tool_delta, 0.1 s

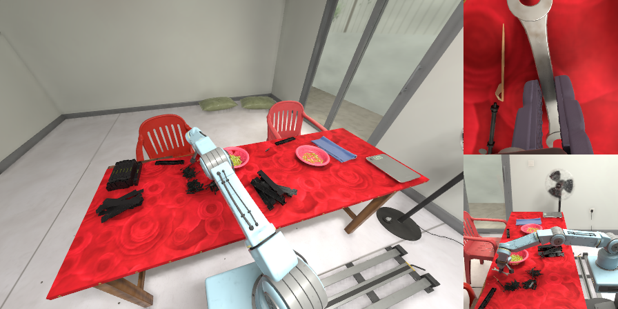R -176 637 759, 11 95 28, 98 -5 -21, 12. Base. Camera 678, 0 63 77, 100 0 0

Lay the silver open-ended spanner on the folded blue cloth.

R500519456500500500488 B500500500
